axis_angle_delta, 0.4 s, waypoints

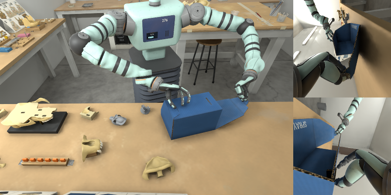R 543 -51 156, 83 15 -54, 4 95 32, 35, tips 3 12 103, 17 46 105, 3 71 105. L 554 269 101, 79 -20 -57, 3 96 -29, 0, tips 14 -26 104, 17 -36 103, 4 -34 103. Base. Camera 993 -299 655, -72 16 -67, 26 96 -4

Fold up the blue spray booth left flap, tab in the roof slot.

right position: 0.1 0.0 -0.4; rotation: 0.83 0.56 -0.02 0.9; gripper: 3.7; thumb: 1.0 -0.3 0.0; index: 0.0 0.0 0.0; middle: 0.0 -0.1 0.0
left position: 0.0 -0.9 -0.1; rotation: 1.00 -0.07 0.00 26.5; thumb: 0.1 -2.5 -1.0; index: -0.3 1.6 -1.0; middle: 0.1 0.6 -0.4
base: 0.0 0.0 0.0
